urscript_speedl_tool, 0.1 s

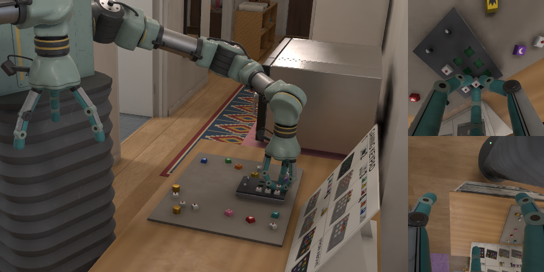R -263 371 893, 0 100 0, 65 0 76, 142, tips 0 -82 147, 71 41 147, -71 41 147. L 229 647 1227, 0 100 0, 41 0 91, 14, tips 0 15 146, 13 -8 146, -14 -7 146. Base. Camera 690, 1 38 92, 100 -4 0

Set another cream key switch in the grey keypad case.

speedl(in_tool([-0.001, -0.003, 0.001, 0.00, 0.00, 0.00]), a=5) # right
rq_move(0) # right
set_thumb([0.000, 0.000, 0.000]) # right
set_index([0.000, 0.000, 0.000]) # right
set_middle([0.000, 0.000, 0.000]) # right
speedl(in_tool([0.000, 0.000, 0.000, 0.00, 0.00, 0.00]), a=5) # left
rq_move(255) # left
set_thumb([0.000, 0.022, 0.003]) # left
set_index([0.035, -0.016, 0.016]) # left
set_middle([-0.040, -0.023, 0.024]) # left
set_base([0.000, 0.000, 0.00])
